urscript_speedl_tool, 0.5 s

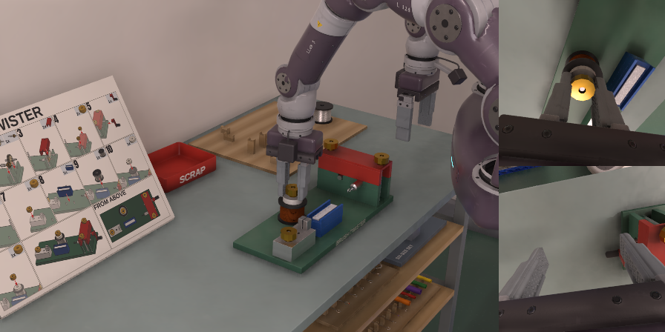R 351 651 1587, 0 100 0, -58 0 -82, 94. L 93 712 1409, 0 100 0, 91 0 -41, 29. Base. Camera 790, 1 43 90, 100 -2 0

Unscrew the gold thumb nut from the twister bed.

speedl(in_tool([0.000, 0.000, 0.000, 0.00, 0.00, 0.00]), a=5) # right
rq_move(0) # right
speedl(in_tool([0.002, 0.002, 0.002, 0.00, -0.01, -1.13]), a=5) # left
rq_move(189) # left
set_base([0.000, 0.000, 0.000])
